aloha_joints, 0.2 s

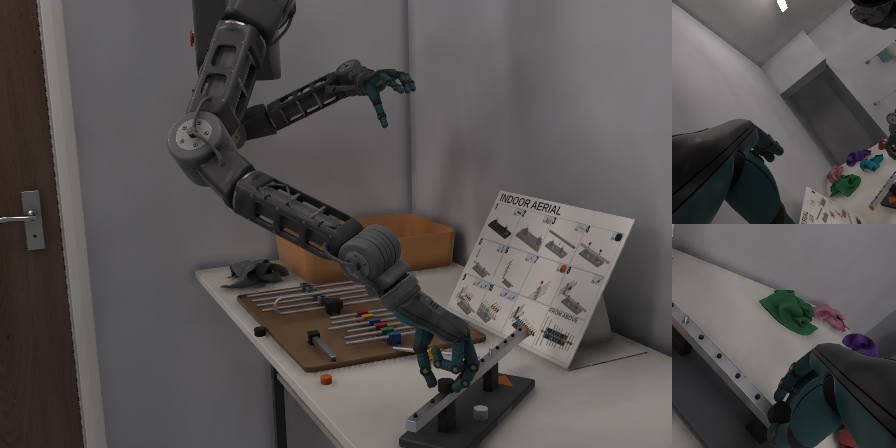R joints -31 27 35 78 55 -33 -22, 253 -666 96, 1 0 -100, 89 -46 1, 24, tips 15 27 124, 24 66 125, 6 66 125, -10 41 66. L joints -19 26 7 135 96 -63 -58, 359 122 459, 25 -66 -71, -24 67 -70, 96, tips 15 12 123, 21 -106 124, 4 -106 125, -13 -107 122. Torso joints 617. Base. Camera -70 -1809 579, 14 97 -20, 99 -15 -4
[-0.332, 0.455, 0.122, 2.352, 1.670, -1.093, -1.010, 1.00, 0.015, 0.012, 0.123, 0.021, -0.106, 0.124, 0.004, -0.106, 0.125, -0.013, -0.107, 0.122, -0.542, 0.473, 0.610, 1.358, 0.963, -0.574, -0.377, 0.25, 0.015, 0.027, 0.124, 0.024, 0.066, 0.125, 0.006, 0.066, 0.125, -0.010, 0.041, 0.066, 0.617, 0.000, 0.000, 0.000]

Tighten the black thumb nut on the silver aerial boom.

[-0.332, 0.455, 0.123, 2.352, 1.670, -1.093, -1.010, 1.00, 0.015, 0.012, 0.123, 0.021, -0.106, 0.124, 0.004, -0.106, 0.125, -0.013, -0.107, 0.122, -0.509, 0.414, 0.644, 1.389, 0.789, -0.596, -0.213, 0.17, 0.015, 0.031, 0.124, 0.024, 0.062, 0.125, 0.006, 0.061, 0.125, -0.010, 0.041, 0.066, 0.617, 0.000, 0.000, 0.000]
